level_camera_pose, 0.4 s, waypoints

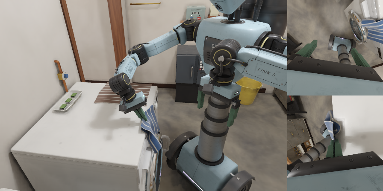R -26 567 687, 45 89 -9, -89 45 2, 2. L 218 407 509, 0 100 0, -57 0 82, 110. Camera 1448, -3 54 84, 100 5 0
R494642422545589491411545502002 L554602377500600500443500582110

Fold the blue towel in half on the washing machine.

R477642425542590492411543511000
